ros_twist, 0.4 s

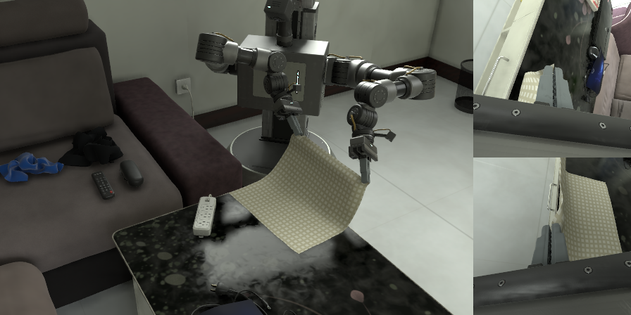R 461 134 163, 63 53 -57, 78 -48 41, 2. L 700 380 165, 79 17 -59, 60 -44 67, 2. Camera 2007 321 1026, -82 -22 -53, -26 97 0

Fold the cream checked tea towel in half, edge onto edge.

right_twist: {linear: {x: -0.012, y: -0.031, z: 0.073}, angular: {x: 0.30, y: 0.17, z: -0.26}}
right_gripper: {position: 0.000}
left_twist: {linear: {x: -0.012, y: -0.032, z: 0.073}, angular: {x: 0.17, y: 0.03, z: -0.09}}
left_gripper: {position: 0.000}
